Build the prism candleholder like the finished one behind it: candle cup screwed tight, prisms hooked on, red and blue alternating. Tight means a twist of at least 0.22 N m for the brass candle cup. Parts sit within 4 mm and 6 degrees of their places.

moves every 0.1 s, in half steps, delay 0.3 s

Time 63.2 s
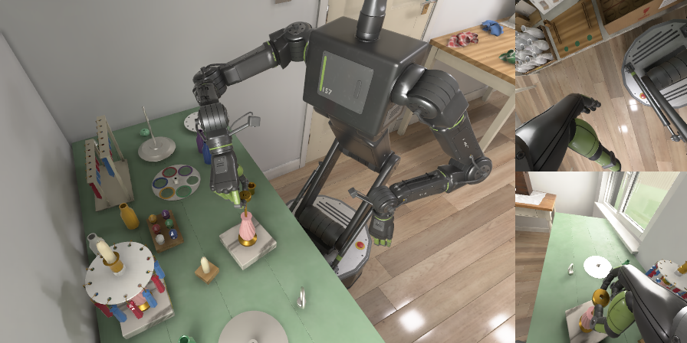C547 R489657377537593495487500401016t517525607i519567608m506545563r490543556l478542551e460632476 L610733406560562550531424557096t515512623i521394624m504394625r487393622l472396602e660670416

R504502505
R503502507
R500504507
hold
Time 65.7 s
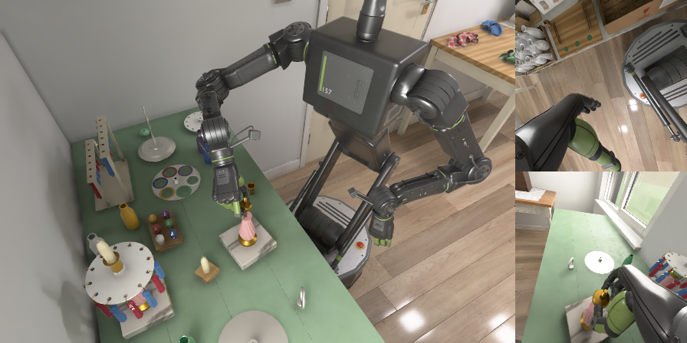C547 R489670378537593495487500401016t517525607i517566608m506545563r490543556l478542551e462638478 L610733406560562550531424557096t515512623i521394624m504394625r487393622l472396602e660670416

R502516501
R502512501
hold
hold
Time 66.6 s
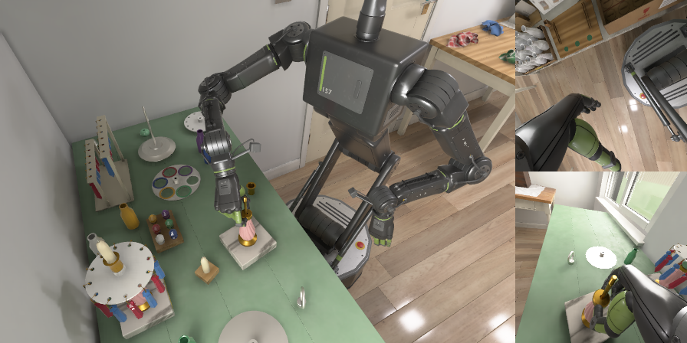C547 R489678378537593495487500401016t517525607i517566608m506545563r490543556l478542551e463642479 L610733406560562550531424557096t515512623i521394624m504394625r487393622l472396602e660670416

Rt497490501i498512499m500499505r500498504l501498502
Rt498494499i499509499m500498507r500499504l501497503
Rt499497499i499505499m500498507r500498507l501498506
Rt501501499m500500506l500499503
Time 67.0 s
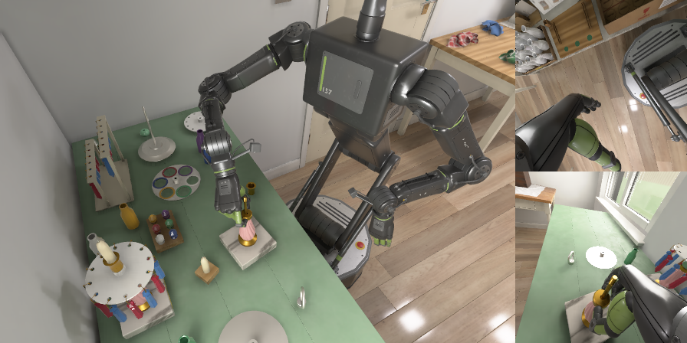C547 R490679378537593495487500401021t517521607i517569608m506545563r490543556l478542551e463642479 L610733406560562550531424557096t515512623i521394624m504394625r487393622l472396602e660670416

Rm500500505r500500504l500500502
Rr500500502l500500502
R496494502r500500502
R489488502r500500502
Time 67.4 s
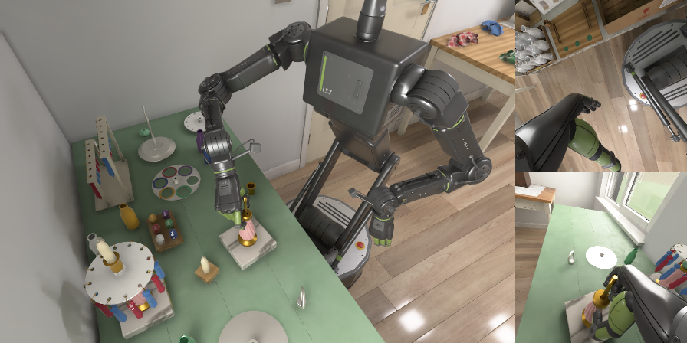C547 R490679378537593495487500401030t516516607i516578607m506543571r490541562l479539556e463642479 L610733406560562550531424557096t515512623i521394624m504394625r487393622l472396602e660670416

R479482505r500500502l500500502
R474480506
R467476506
R464472506
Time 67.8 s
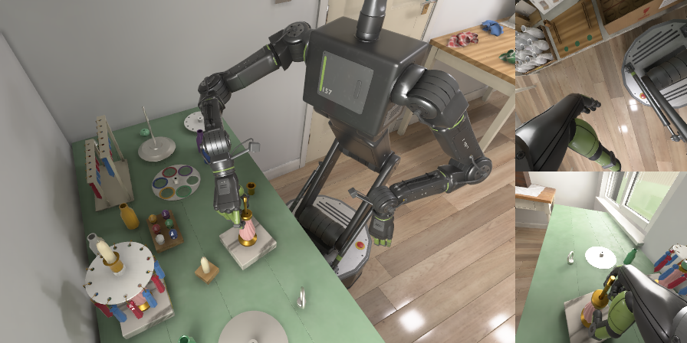C547 R488678378537593495487500401029t516516607i516578607m506543574r490541565l479539558e463641479 L610733406560562550531424557096t515512623i521394624m504394625r487393622l472396602e660670416

R459468505
R459470505
R475478504
hold
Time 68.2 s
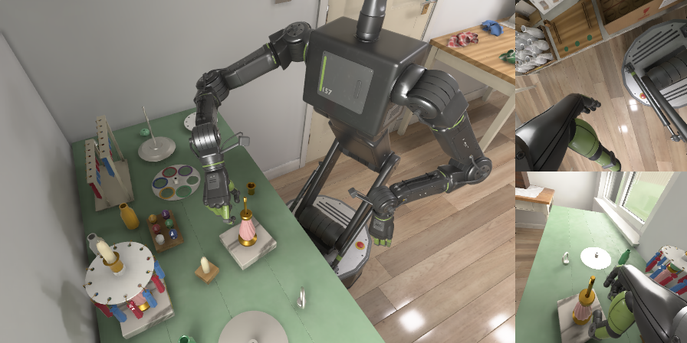C547 R481673379537593495487500401029t516516607i516578607m506543574r490541566l478539559e461638480 L610733406560562550531424557096t515512623i521394624m504394625r487393622l472396602e660670416

hold
hold
hold
hold
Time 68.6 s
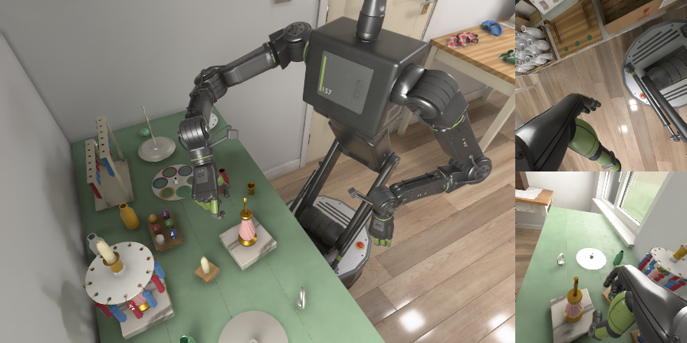C547 R476668379537593495487500401029t516516607i516578607m506543574r490541566l478539559e460636480 L610733406560562550531424557096t515512623i521394624m504394625r487393622l472396602e660670416

R503500502
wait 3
Rt500500501i500501502m500500501
Rt501496508i500506511m499501512
Rt502486515i502517517m498511532
Rt499477515i505523514m499540547
Rt498478509i507519506m501559538
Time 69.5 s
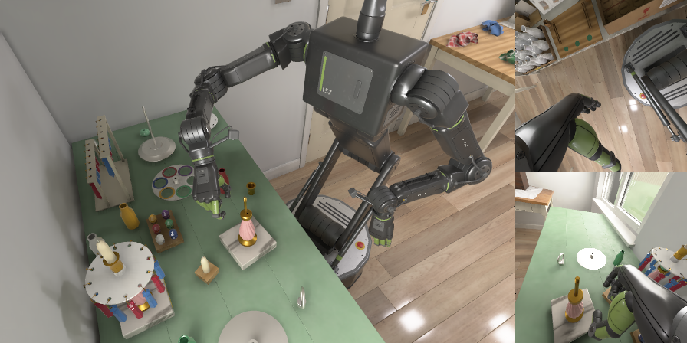C547 R476669379537593495487500401029t516516607i516578608m506543574r490541566l478539559e460636480 L610733406560562550531424557096t515512623i521394624m504394625r487393622l472396602e660670416

Rt499486502m502545519
Rt499494499i504503499m502526502
Rt499497499m500511499
hold
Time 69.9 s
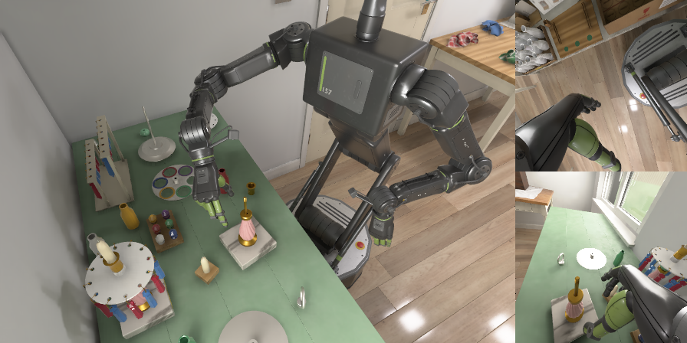C547 R476669379537593495487500401080t516495624i520603625m505577623r490541566l478539559e460636480 L610733406560562550531424557096t515512623i521394624m504394625r487393622l472396602e660670416

Rm500504500
Rt500499500
hold
hold
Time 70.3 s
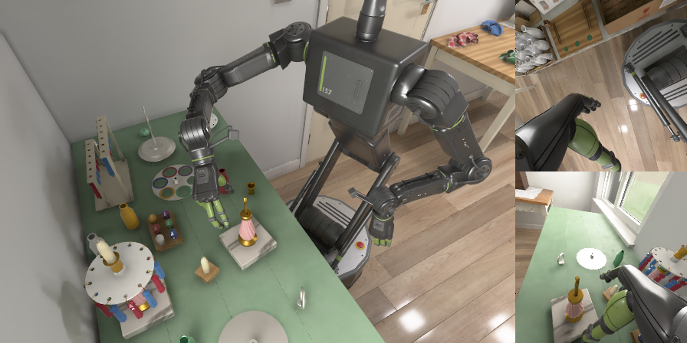C547 R476669379537593495487500401096t515489623i524602626m506605625r490541566l478539559e460636480 L610733406560562550531424557096t515512623i521394624m504394625r487393622l472396602e660670416

hold
R486486512500504500500t500512502i500491500m500488500
R471474523500508503500
R456466537501512506500t500512501m500488500
R446464552501518506500t500510500i500492499m500488500
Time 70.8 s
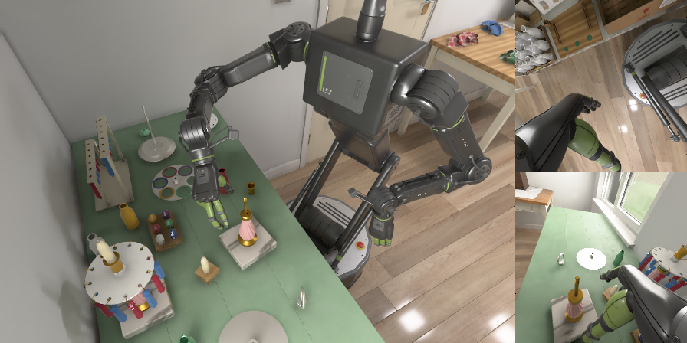C547 R476669379537593495487500401096t515488623i524601626m506606625r490541566l478539559e460636480 L610733406560562550531424557096t515512623i521394624m504394625r487393622l472396602e660670416

R436462565501522506500t500509499i500490499m500488500e481472568
R432464574503522507500t500510500i500490500m500489500e484468574
R431468579504522508500t500503500i500495500m500495500
R435472581504524508500t500504500i500497500m500497500
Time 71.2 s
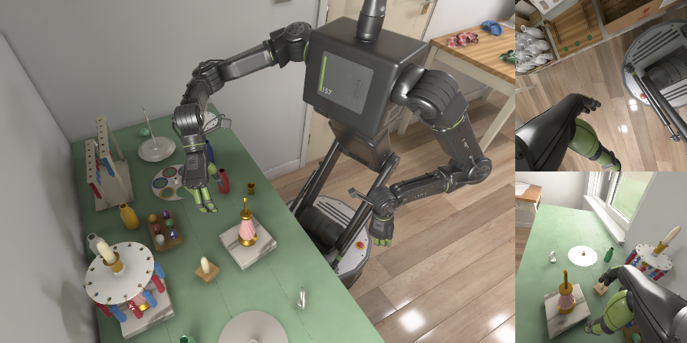C547 R467663387533594492478500402074t515502625i524591626m506591625r490541566l478539559e457633488 L610733406560562550531424557096t515512623i521394624m504394625r487393622l472396602e660670416

R435472581503524507500t500503500
R435476584503522507500
R435480584504522508500t500502500i500497500m500497500
R437482585505522506500t500509499i500494500m500495499r500500497l501500498
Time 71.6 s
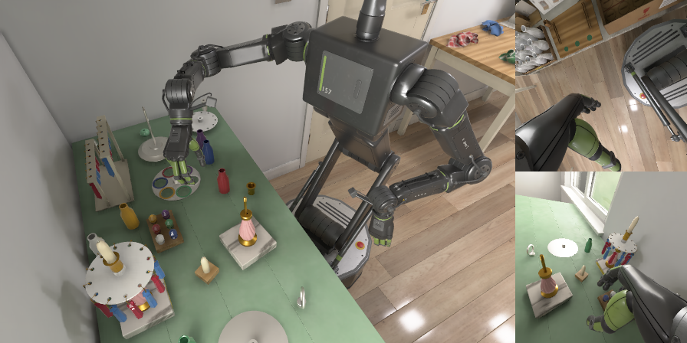C547 R452656404526596489461500408057t515510625i524582625m506582625r490541566l478539559e455627505 L610733406560562550531424557096t515512623i521394624m504394625r487393622l472396602e660670416

R437484588505522506500t500501500i501500500m500501500r500499500l501500500
R437486588505522506500t500499500i500502500m500502500
R438490586505522506500l500500501
R438492586505522506500
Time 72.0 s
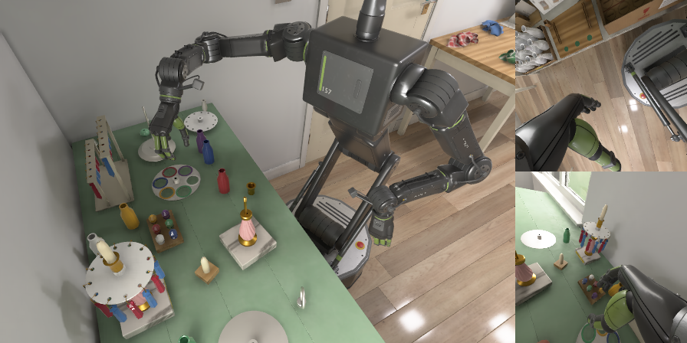C547 R438651422519597487446500416049t515514625i524578625m506578625r490541566l478539559e457623521 L609733407560562550531424557096t515512623i521394624m504394625r487393622l472396602e660670416

R440494587505522506500
R442496589507520505500
R440500587507520505500
R440502587507520505500
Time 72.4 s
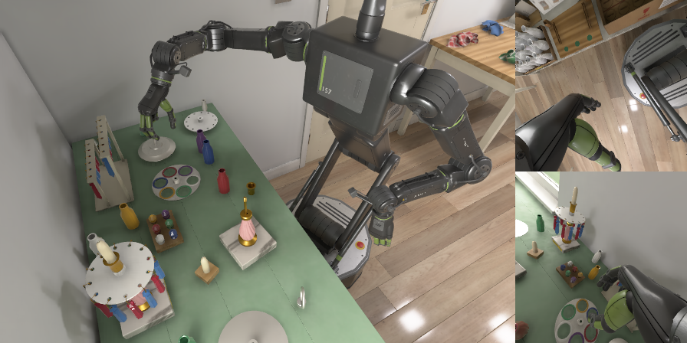C547 R424649442513598488432500426051t515514625i524580625m506580625r490540566l479539559e461619534 L609733407560562550531424557096t515512623i521394624m504394625r487393622l472396602e660670416

R442506589507520505500
R443510587507520505500
R443516587505518503500
R444518588505518503500
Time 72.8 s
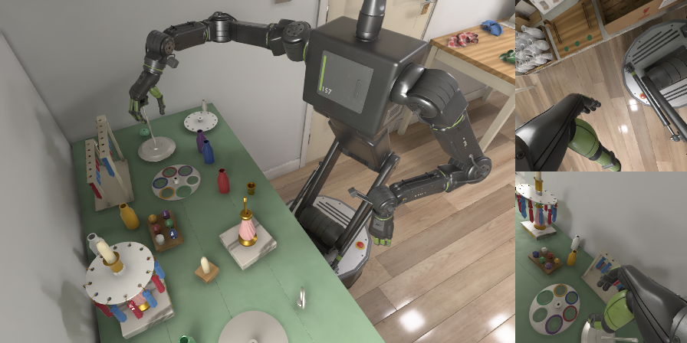C547 R410650462507599491422500438052t515513625i524580625m506580625r490540566l479539559e466615544 L610733407560562550531424557096t515512623i521394624m504394625r487393622l472396602e660670416

R446524587507518505500
R445530584507516505500
R447538580505514503500
R450546580505514503500
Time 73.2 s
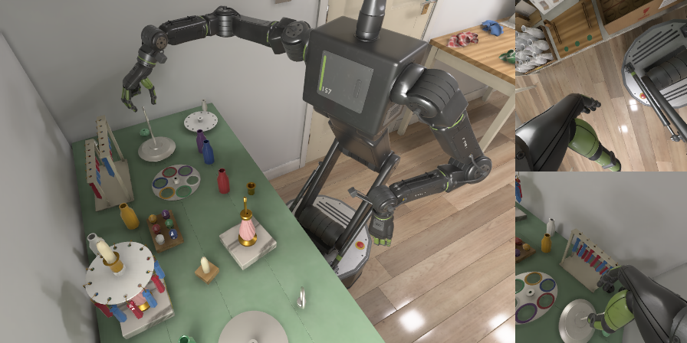C547 R398653482504600494414500450052t515513625i524580625m506580625r490540566l479539559e470612550 L609733407560562550531424557096t515512623i521394624m504394625r487393622l472396602e660670416

R454558575505512503500
R457568567504510501500
R464576558503508502500
R470586550503508502500e487524481
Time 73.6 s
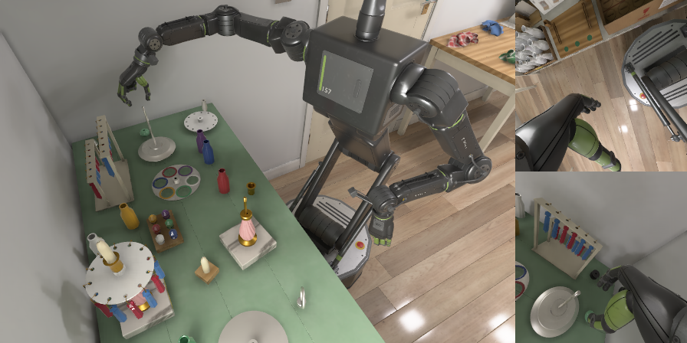C547 R386661501501600497408500460052t515513625i524580625m506580625r490540566l479539559e471612551 L609733407560562550531424557096t515512623i521394624m504394625r487393622l472396602e660670416

R477592535e483528473
R484590523
R491582516502502501500
R496570509
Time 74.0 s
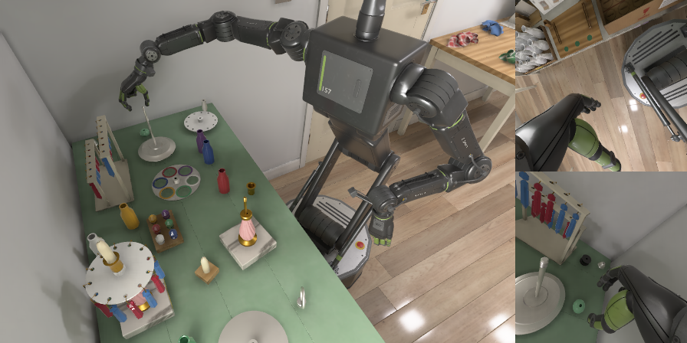C547 R377679515501600500406500466052t515513625i524580625m506580625r490540566l479539559e469617548 L609733407560562550531424557096t515512623i521394624m504394625r487393622l472396602e660670416

R499550502
R501534498
R503518500
hold
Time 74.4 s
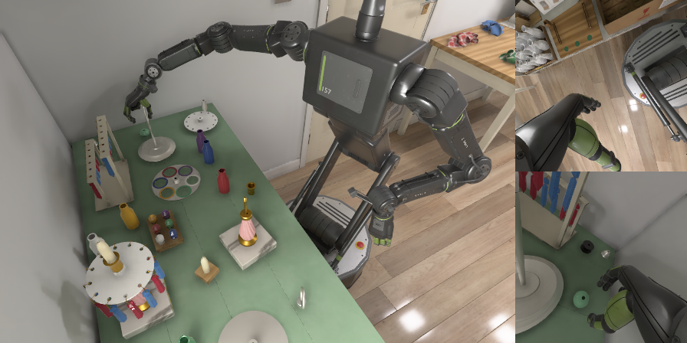C547 R374697519500600500405500468052t515513625i524580625m506580625r490540566l479539559e466624542 L609733407560562550531424557096t515512623i521394624m504394625r487393622l472396602e660670416

hold
hold
hold
hold
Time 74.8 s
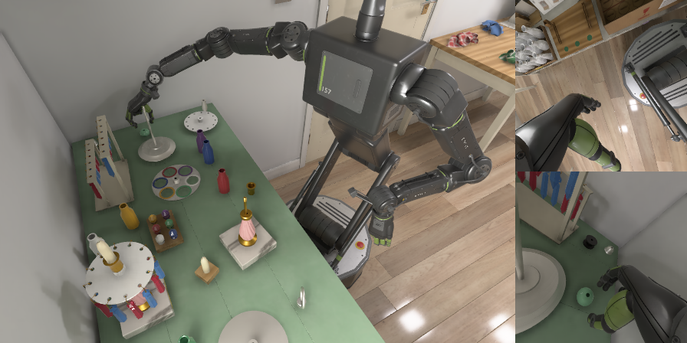C547 R374702519500600500405500468052t515513625i524580625m506580625r490540566l479539559e466627540 L610733407560562550531424557096t515512623i521394624m504394625r487393622l472396602e660670416

R501496496
R502494494
hold
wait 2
R499512492
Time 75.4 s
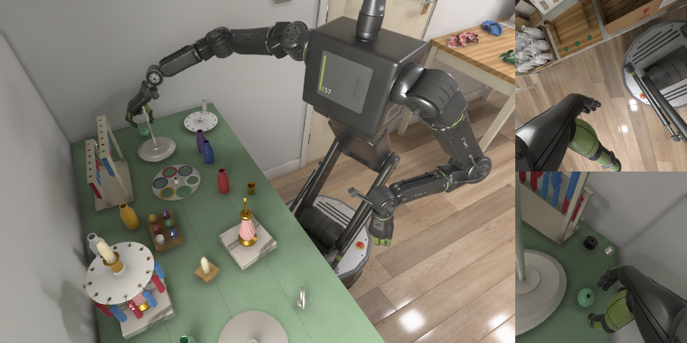C547 R374702518500600500405500468052t515513625i524580625m506580625r490540566l479539559e466627540 L609733407560562550531424557096t515512623i521394624m504394625r487393622l472396602e660670416

R499526484
R502528484
R501522491
R502520494
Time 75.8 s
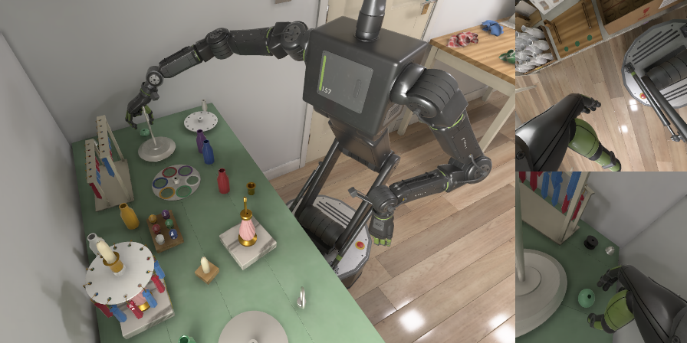C547 R374704517500600500405500468052t515513625i524580625m506580625r490540566l479539559e465628539 L610733407560562550531424557096t515512623i521394624m504394625r487393622l472396602e660670416

R502518494
R503516495
R503514495
R503510495
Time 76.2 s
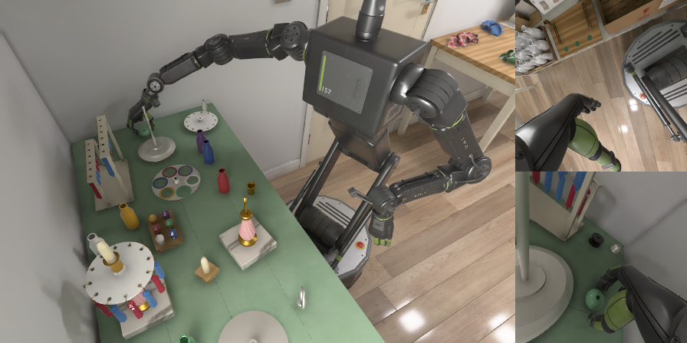C547 R374710516500600500405500468052t515513625i524580625m506580625r490540566l479539559e465632536 L609733407560562550531424557096t515512623i521394624m504394625r487393622l472396602e660670416

hold
hold
Rt500506500i500495500m500495500
hold
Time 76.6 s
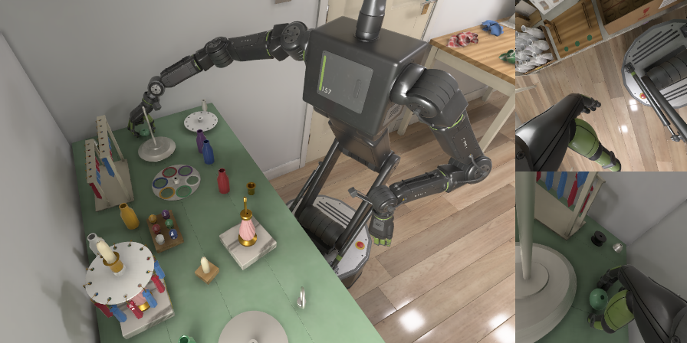C547 R374712515500600500405500468051t515513625i523580625m506580625r490540566l479539559e465634534 L610733407560562550531424557096t515512623i521394624m504394625r487393622l472396602e660670416

hold
Rt500505500i500495500m500496500
Rm500496500
Rt500504500i500495500m500496500
Rt500505500i500495500m500496500
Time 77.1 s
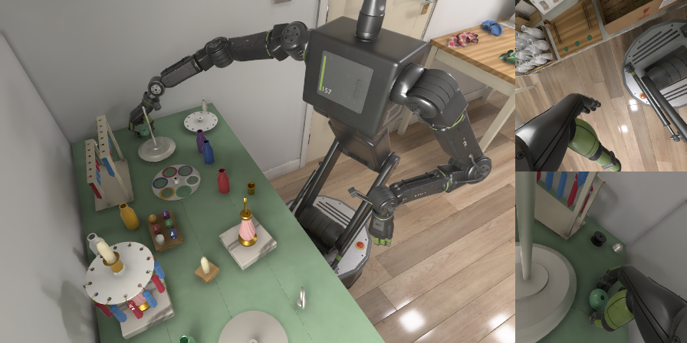C547 R374712515500600500405499468043t515518625i524577625m506575625r490540566l479539559e465634534 L610733407560562550531424557096t515512623i521394624m504394625r487393622l472396602e660670416

Rt500505500i500495500m500496500
Rt500505500i500495500m500496501
Rt500506499i500495500m500496500
Rt500501500i500495500m500501500
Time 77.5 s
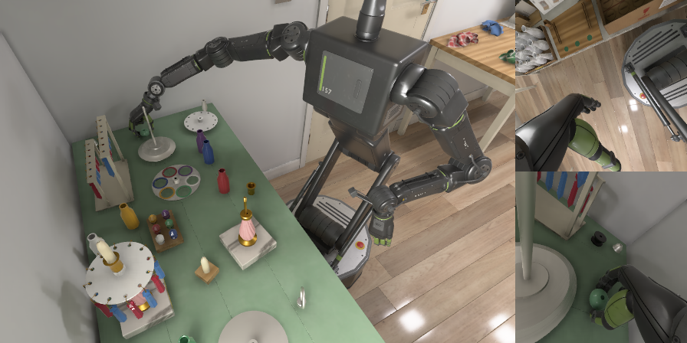C547 R374712515500600500405500468036t515522625i524574625m506571625r490540566l479539559e465634534 L610733407560562550531424557096t515512623i521394624m504394625r487393622l472396602e660670416

Rt500503499i500499499m500498499
R503502500t500507498i500497499m500497499r500501499l500500499
Rt501509498m500495499r500500497l501500497
R503494500
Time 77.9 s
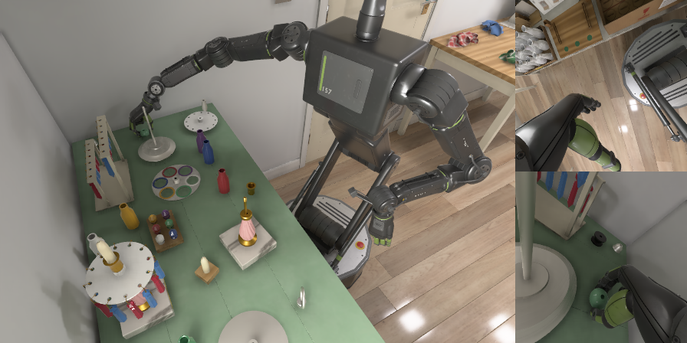C547 R374712515500600500405500468030t515524625i524570626m506569626r490540566l479539559e465634534 L610733407560562550531424557096t515512623i521394624m504394625r487393622l472396602e660670416

R503482500i499496500r500500497
R500470500t500507499r500500497l500500498
R501466498
R502458497r500500497l500500498
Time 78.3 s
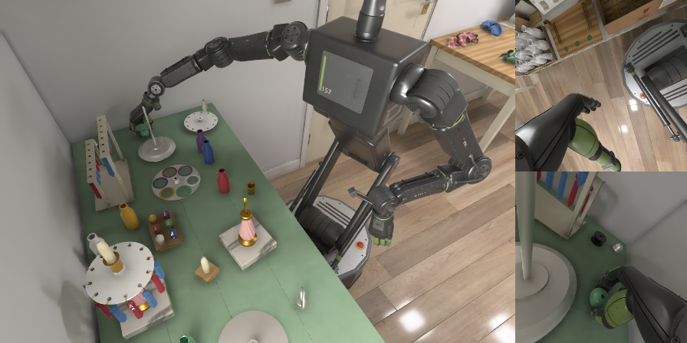C547 R374712515500600500405500468028t515526624i524570625m506568625r490540564l479539557e465634534 L609733407560562550531424557096t515512623i521394624m504394625r487393622l472396602e660670416

R501448496
R499432494500498500500r500501498l500501498
R499418487
R499406477500496500500
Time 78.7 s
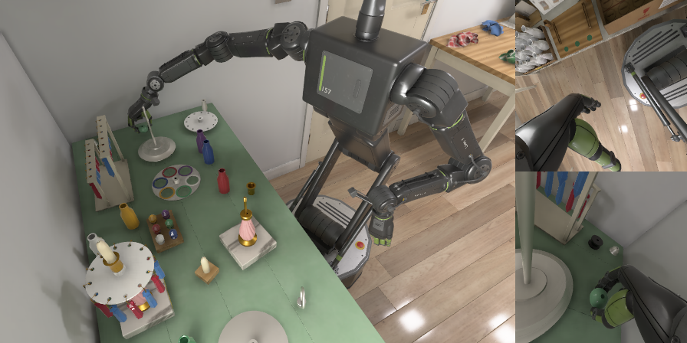C547 R374705515500600500405500468028t515525624i524569626m506568625r490540561l479539555e465629538 L609733407560562550531424557096t515512623i521394624m504394625r487393622l472396602e660670416

R498400464500494500500r499501499l500501499
R500402451500492500500
R504406439500490500500e495478494
R511416429500488500500r500501499e493482490
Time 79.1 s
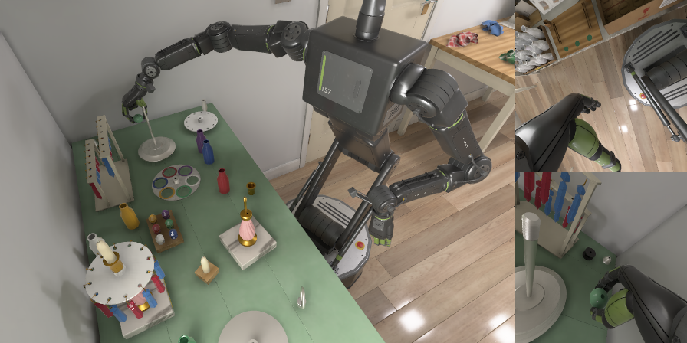C547 R374689512500600500406500466028t515525624i524569626m506568625r490541559l479540553e466622542 L610733407560562550531424557096t515512623i521394624m504394625r487393622l472396602e660670416

R518428420500484500500e487486483
R526438413500482500500
R532444407500480500500
R539454405498480499500
